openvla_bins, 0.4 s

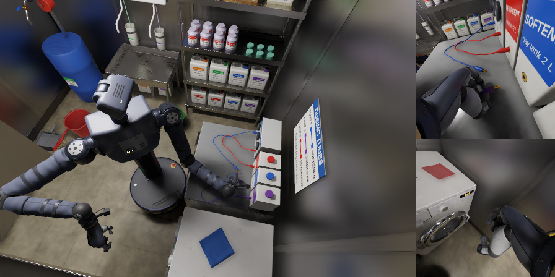R -471 488 991, 21 45 87, 16 86 -48, 17, tips 17 24 106, 17 69 107, 6 44 74, -10 40 66, -22 39 59. L 197 284 1336, 37 45 82, 3 87 -49, 1, tips 18 -35 105, 18 -58 107, 6 -43 66, -10 -40 58, -21 -41 53. Base. Camera 1303, 4 -49 -87

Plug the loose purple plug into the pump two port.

128 128 128 128 128 128 46 128 128 128 128 128 128 128 128 128 128 128 128 128 128 128 122 68 120 114 134 139 1 127 133 131 127 123 132 128 127 125 127 127 127 128 128 127 128 128 128
